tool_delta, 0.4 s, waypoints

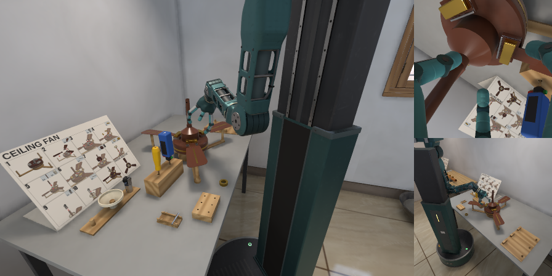R -55 318 895, -43 86 26, -25 17 -95, 78, tips 0 -39 152, 56 33 152, -33 19 152. Base. Camera 1249, -1 41 91, 100 3 0

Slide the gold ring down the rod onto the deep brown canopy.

R572589472497527549501t500500500i500500500m500500500 B500500500
